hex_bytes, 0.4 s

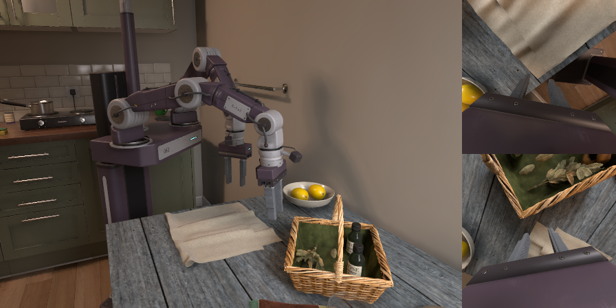R 124 421 861, 9 100 -4, -46 0 -89, 46. L 11 421 1112, 0 100 0, -87 0 49, 45. Camera 1297, 0 27 96, 100 1 0

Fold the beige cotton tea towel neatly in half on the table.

80580A8E67F78227FF94D7FD8018ED800800800973
